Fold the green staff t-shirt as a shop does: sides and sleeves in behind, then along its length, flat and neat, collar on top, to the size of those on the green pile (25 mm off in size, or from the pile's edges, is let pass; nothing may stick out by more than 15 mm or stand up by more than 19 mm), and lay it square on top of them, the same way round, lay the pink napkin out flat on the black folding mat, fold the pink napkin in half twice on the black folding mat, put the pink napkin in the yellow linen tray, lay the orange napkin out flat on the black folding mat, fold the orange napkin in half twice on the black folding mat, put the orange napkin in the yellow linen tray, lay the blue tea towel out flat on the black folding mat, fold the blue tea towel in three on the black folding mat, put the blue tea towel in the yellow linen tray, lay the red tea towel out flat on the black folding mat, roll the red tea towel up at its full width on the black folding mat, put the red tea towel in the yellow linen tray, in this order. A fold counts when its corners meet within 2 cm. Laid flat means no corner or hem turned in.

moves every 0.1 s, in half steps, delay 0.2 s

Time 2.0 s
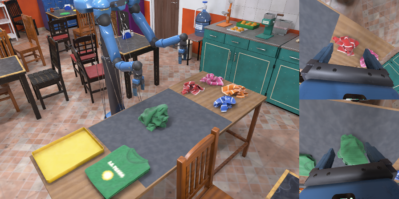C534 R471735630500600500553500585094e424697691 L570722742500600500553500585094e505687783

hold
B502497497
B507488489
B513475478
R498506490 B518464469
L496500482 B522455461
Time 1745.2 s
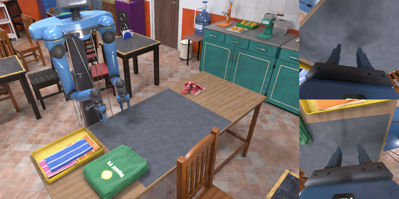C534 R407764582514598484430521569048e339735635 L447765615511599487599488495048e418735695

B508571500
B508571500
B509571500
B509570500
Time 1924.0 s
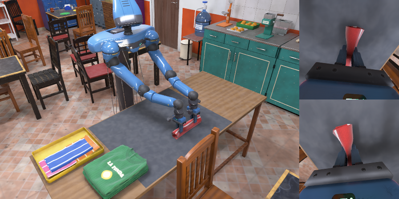C534 R548785570508599491435512575018e481728625 L578785596508599491565488425020e537721673

R500498500500500500496 L500498500500500500495
hold
R498498500500500500497
hold
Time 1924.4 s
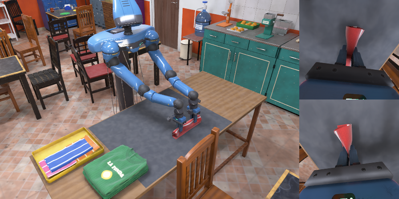C534 R548785569508599491435512575010e481727625 L578785596508599491565488425020e537721672

hold
R500500500
hold
R500496500 L500496502
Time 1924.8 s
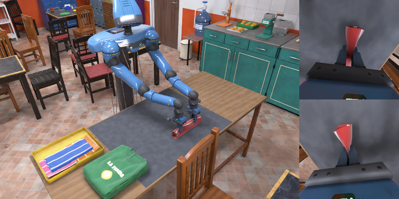C534 R548785569508599491435512575009e481728625 L578785596508599491565488425020e537721672

R500488502e498494502 L500488502e498496502
R498476502e498480502 L500476502e498480502
R498464500e498466500 L500464500e498466500
R498454500e500462500 L498454502e498464500
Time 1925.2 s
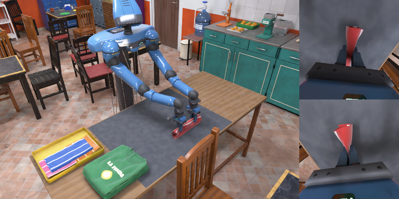C534 R548783570508599491435512575009e481727625 L578783596508599491565488425020e537721673

R498452500e500462500 L498450502e498464500
R500456500e500462500 L500456500e498462500
R500464500e500464500 L500464500e500464500
R500464500e500464500 L500464500e500466500
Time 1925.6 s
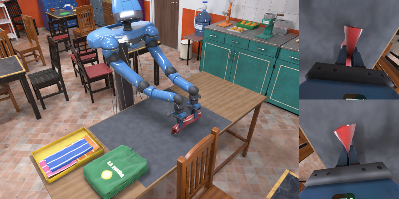C534 R548773570508599491435512575009e481719625 L578773596508599491565488425020e537713673

R500464500e500466500 L500464500e500466500
R500466500e500468500 L500466500e500466500
R500466502e498468500 L500466502e498468502
R500466500e498466500 L500466502e498466502
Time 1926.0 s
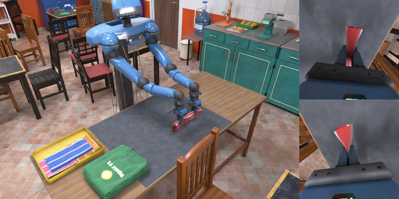C534 R548766569508599491435512575009e481711625 L578765596508599491565488425020e537706673

R498466500e498464500 L500466500e498464500
R498464500e498464500 L500464500e498464500
R500462500e500464500 L500462500e498464500
R500464500e500466500 L500466502e500466500
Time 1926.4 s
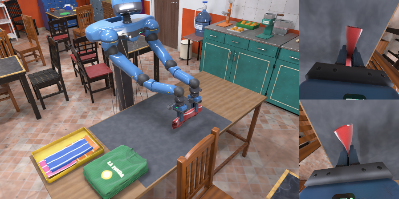C534 R548758569508599491435512575009e481704625 L578758596508599491565488425020e537698673

R500464500e498466500 L500464502e498468500
R498466502e498466502 L500466502e498466502
R498464502e498464500 L500464500e498462500
R500464500e500462500 L500464500e500462500
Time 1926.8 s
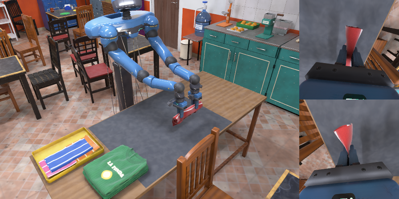C534 R548750569508599491435512575009e481696625 L578750596508599491565488425020e537690673

R500466500e500464500 L500464500e498466500
R500472500e498466500 L500472500e498466500
R500484500e498474500 L498484502e498472500
Re498488500 Le498488500
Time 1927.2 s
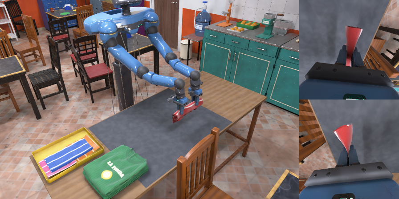C534 R548743570508599491435512575009e481688625 L578742596508599491565488425020e537682673

L500500500
hold
R500496500
hold
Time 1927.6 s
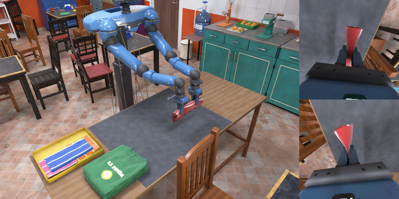C534 R548742570508599491435512575009e481684625 L578742596508599491565488425020e537679673

hold
hold
hold
hold
hold
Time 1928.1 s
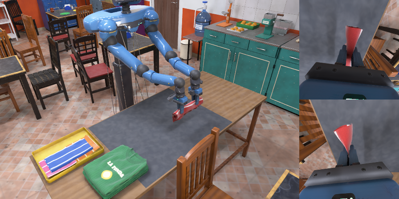C534 R548742570508599491435512575009e481684625 L578742596508599491565488425020e537679673

R494500506 L494500508500500498500
R486504516498500498500 L486502516
R473508532 L474506528
R461510543 L465508537498500500500
R457512549 L457512547
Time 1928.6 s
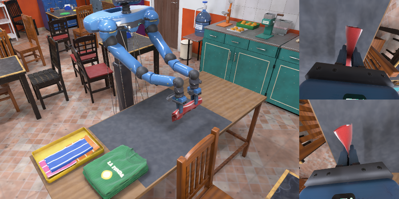C534 R546742572508599490435513575009e479689627 L576742598509599491565487425020e535684675

R455514553500500500500 L451516553500500498500
R455516551 L453518551
R457516547498500498500 L457518547
R459518543 L459516545500500500500
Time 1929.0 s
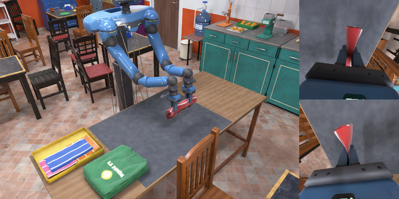C534 R536745583509599490435514575009e471706635 L566745609510599489565486425020e528703684

R461520541 L461516543
R465518541 L461516541500500500500
R463518543 L461518541
R461518543500500500500 L463518543500500500500
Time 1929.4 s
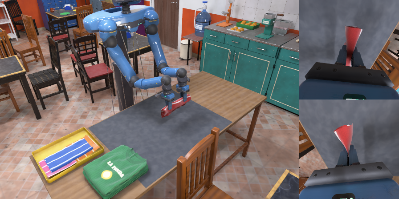C534 R528749592510599489435515575009e462717643 L558749619510599489565485425020e522714694

R461518543 L463518543
R461516543500500500500 L461518543500500500500
R461514543 L461516543500500498500
R459514547498500500500 L459516545
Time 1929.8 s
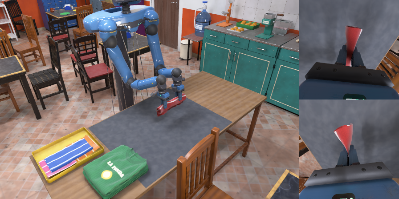C534 R519753602510599488435516575009e454725651 L549753628510599489565485425020e516722703

R457512551 L457514549498500500500
R457510551 L455512551
R457510547500500498500 L455510551500500500500
R465508537 L463508541
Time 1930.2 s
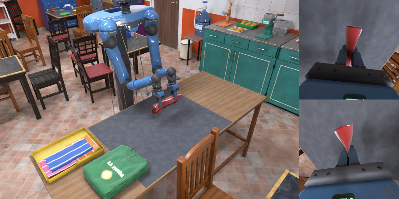C534 R510756613511599487436517575009e444731659 L540756639511599487565483426020e510729714

R478506526 L476504528500500498500
R490504512 L490502514
hold
R500500500
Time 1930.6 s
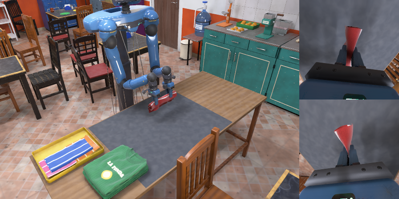C534 R504758620512598487436517574009e436734666 L533758647513598487564482426020e506733724

hold
hold
hold
hold
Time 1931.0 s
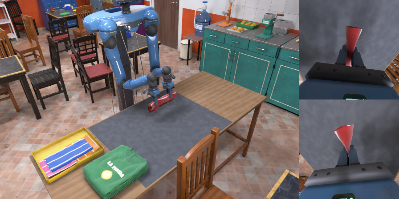C534 R504758620512599487436517575009e435734666 L534758647512598487564482426020e505733724

R498498500
R500498500498500500500
hold
hold
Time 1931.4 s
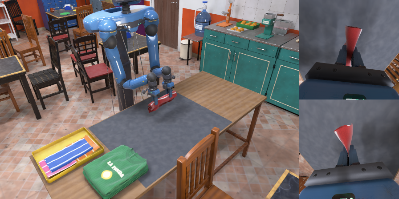C534 R503758620512598487436517575009e435734666 L533758647512598487564482426020e505733724

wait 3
B500499500
B500497500
B499493500
B498489500
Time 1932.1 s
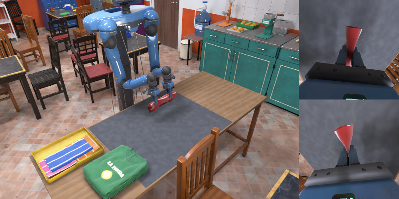C534 R503758620512598486436518574009e435734666 L533758647512598487564482426020e505733724

L496500498500500500500 B497486500
B496483500
B495479500
B495475501
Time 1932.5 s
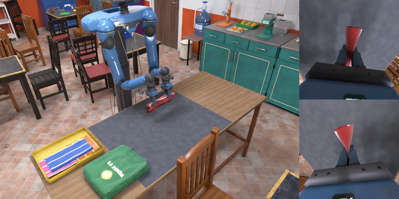C534 R499758618511598487436518574009e431734664 L529758644512598487565482426020e501733722

B495472501
B494469500
B493466500
L498498500 B492463500
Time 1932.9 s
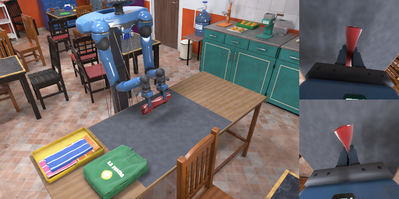C534 R489758612511598486435518574009e422734658 L519758639512598487565482426020e492733717

B492461500
B491458500
B491455501
R498500500 B490453501
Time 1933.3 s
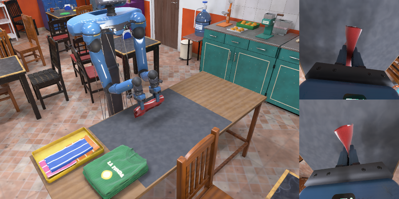C534 R474758604512598486435518574009e407734650 L504758630512598487565482426020e478733709

B490452500
B490450500
B490448501
B489446501
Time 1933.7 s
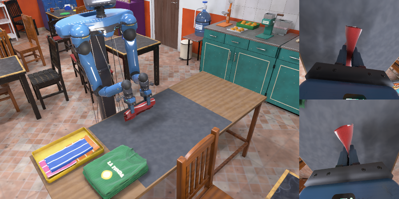C534 R455758593512598487435518574009e389734640 L485758619512598487565482426020e459733698

B488445500
B488444500
B488443500
B488443501
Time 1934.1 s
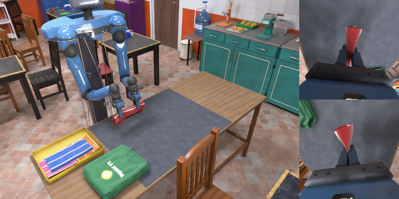C534 R434758581512598487435518574009e368734628 L464758607512598487565482426020e438733686

B488443501
B489442500
B489442500
B488443501
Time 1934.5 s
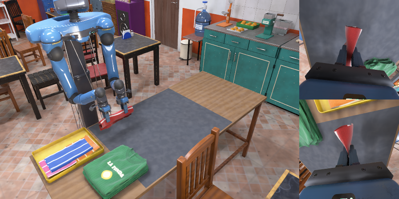C534 R412758568512598487435518574009e346734615 L442758595512598487565482426020e416733674

B488444501
B488444500
B489445500
B489447501
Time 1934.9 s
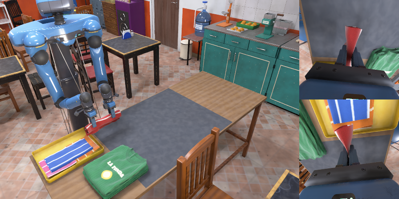C534 R389758555512598487435518574009e323734602 L419758582512598487565482426020e393733661

B489448501
B490450500
B491452500
B490454500
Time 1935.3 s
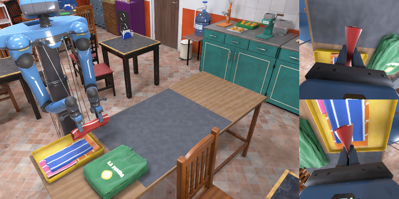C534 R369758543512598487435518574009e302734590 L398758570512598487565482426020e372733649

B490456501
B492458501
B492460500
B492464500
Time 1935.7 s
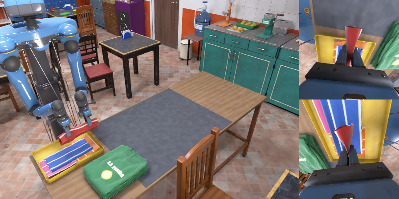C534 R351758533512598487435518574009e284734579 L381758560512598487565482426020e354733638

B493467500
B494470500
B495473500
B495476501
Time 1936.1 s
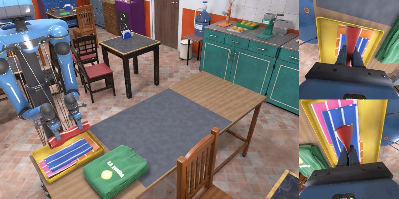C534 R337758525512598487435518574009e270734571 L367758551512598487565482426020e339733630

B496479500
B496483500
B497486500
B498490500
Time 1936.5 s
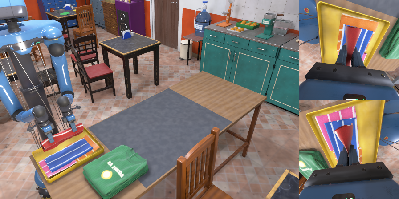C534 R328758520512598487435518574009e260734565 L358758546512598487565482426020e330733624

B499494500
hold
hold
hold
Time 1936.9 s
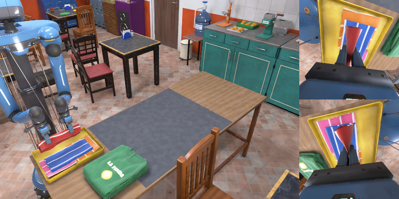C534 R325758518512598487435518574009e256734563 L354758544512598487565482426020e326733622

hold
hold
R496508506 L498508506
R494518512 L496518512
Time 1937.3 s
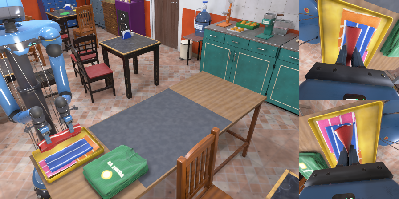C534 R325758518512598487435518574009e256734563 L355758545512598487565482426020e326733622

R492528522500502500500 L494528518500502500500
R490534528 L492536524
R488538526 L492538522
R490536522 L490536520
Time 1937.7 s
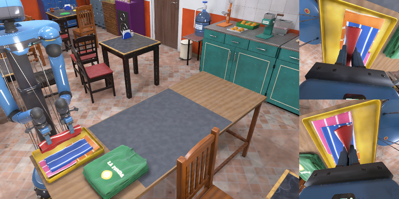C534 R324763521512598487435518574009e253735565 L354763547512598487565482426020e325734625

R492530514 L492530514
R492524508 L494524506
R494522506 L494522504
R496522506 L494520504
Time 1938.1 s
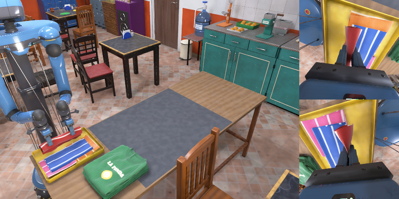C534 R322770525511598487435518574009e248736568 L352770551512598487565482426020e323735632

R496520506 L494520506
R496516506 L496518508500502502500
R494514508502500500500 L494516508
R492512508 L492516508
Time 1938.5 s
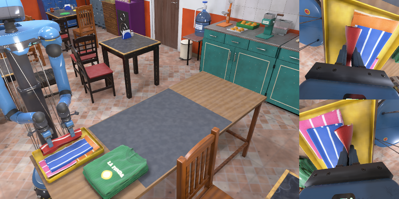C534 R321775527511598487435518574009e245736570 L351775552512598487565483426020e322736634

R492512510502502502500 L490514508502500500500
R492512512 L490512510502498502500
R490512512502500502500 L492512512502500504500
R490512510504498502500 L492512512504500504500
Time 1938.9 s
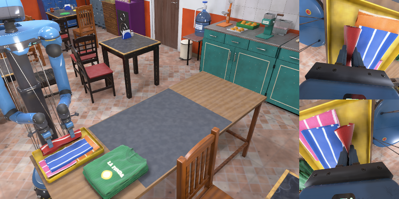C534 R319778529511599488436516575009e243736571 L349778554511599488564484425020e321736636

R492512510504500504500 L492510510504500502500
R492512508504500504500 L492510510504500502500
R492512506504500504500 L494512508504500504500
R494510506504500504500 L494510506504500504500
